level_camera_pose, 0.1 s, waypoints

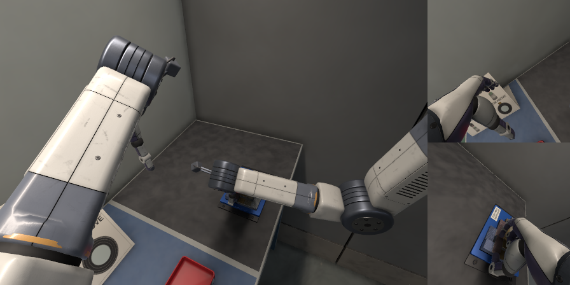R 43 594 483, 1 100 0, 51 -1 86, 24, tips 17 20 107, 19 73 108, 6 46 63, -10 43 56, -20 38 54. L -198 291 346, 0 100 0, 89 0 -46, 96, tips 15 12 123, 21 -106 124, 4 -106 125, -13 -107 122, -28 -104 102. Base. Camera 1481, -4 60 80, 100 6 0
R511648371501600500551499586024t500500500i500500500m500500500r500500500l500500500 L451573337500600500589500454096t500500500i500500500m500500500r500500500l500500500 B500500500

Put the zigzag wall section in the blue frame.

R511649371501600500551499586009t502521492i502481491l500500501 B500499500
